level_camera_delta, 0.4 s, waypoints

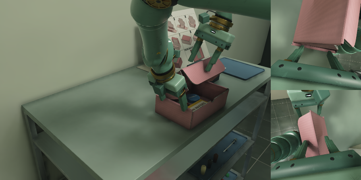R 218 282 756, -37 93 -8, -67 -21 71, 58. L 125 388 681, 31 90 30, 68 0 -73, 79. Base. Camera 1290, 0 45 89, 100 -1 0

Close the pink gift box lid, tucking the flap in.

R512530488513500511499 L499508500500500501501 B500499500
